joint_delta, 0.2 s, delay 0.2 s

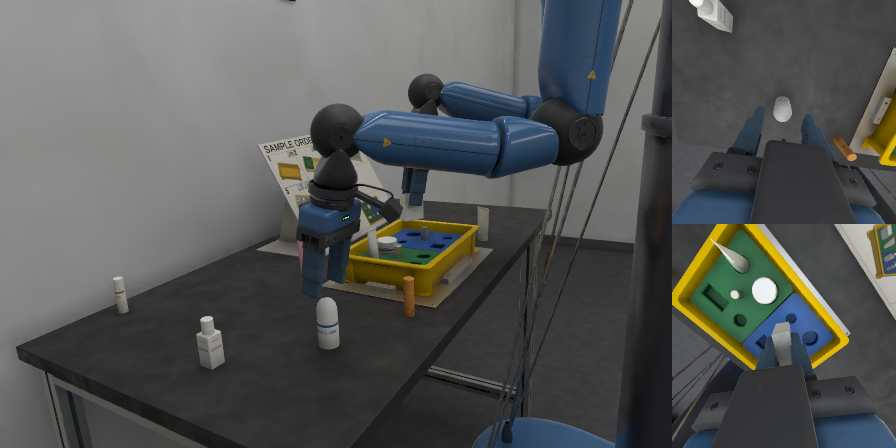R joints -28 -11 117 2 -97 -13, 362 -57 922, 14 11 -98, 67 -74 1, 21. L joints 24 -3 103 6 -92 -38, 428 341 886, 17 -4 -98, -26 -97 0, 54. Torso joints 786. Base. Camera 181 1010 1167, 31 -92 -26, -95 -30 -6

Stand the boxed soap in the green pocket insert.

R364580411523507407479 B500500500
